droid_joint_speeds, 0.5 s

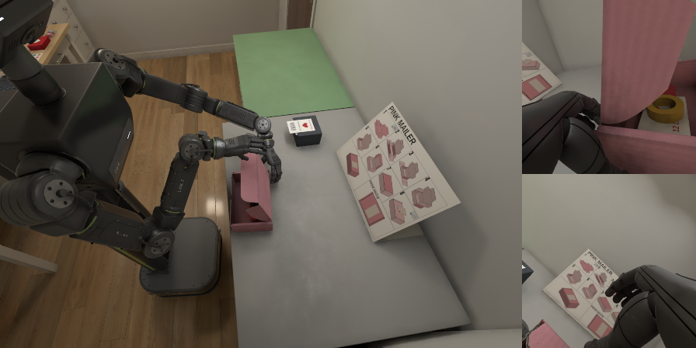R joints 16 0 -45 124 -27 -75 31, 490 41 262, 55 10 -83, 81 16 56, 58, tips 12 4 105, 18 74 105, 3 75 105, -10 75 102, -23 76 91. L joints 38 28 -49 62 105 -56 -47, 528 94 41, -27 -46 -85, -62 76 -21, 73, tips 12 4 104, 18 -82 105, 3 -82 105, -11 -83 102, -23 -80 90. Torso joints 841. Base. Camera 503 -453 867, 1 56 -83, 100 -5 -3

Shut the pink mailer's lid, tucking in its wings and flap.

[-0.13, 0.02, -0.05, 0.00, -0.06, 0.02, 0.05, 0.28, 0.000, 0.000, 0.000, 0.000, 0.000, 0.000, 0.000, 0.000, 0.000, 0.000, 0.000, 0.000, 0.000, 0.000, 0.000, 0.00, 0.00, 0.00, 0.00, 0.00, 0.00, 0.00, 0.10, 0.000, 0.000, 0.000, 0.000, 0.000, 0.000, 0.000, 0.000, 0.000, 0.000, 0.000, 0.000, 0.000, 0.000, 0.000, 0.000, 0.000, 0.000, 0.000]
